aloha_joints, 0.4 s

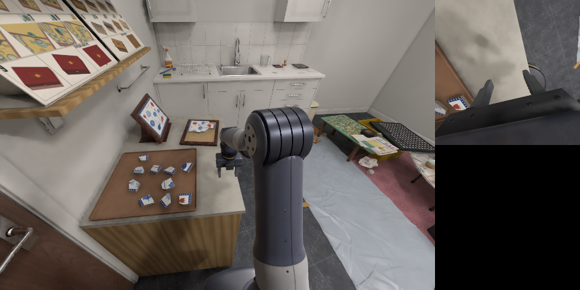R joints -6 35 85 0 59 7, 520 49 904, 0 0 -100, -2 -100 0, 67. Torso joints 455. Base. Camera 26 146 1492, 77 -7 -63, -10 -100 0
[-0.105, 0.620, 1.482, -0.001, 1.038, 0.127, 0.61, 0.455, 0.000, 0.000, 0.000]

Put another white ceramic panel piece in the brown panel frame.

[-0.106, 0.620, 1.482, -0.002, 1.038, 0.128, 0.61, 0.455, 0.003, 0.024, -0.008]
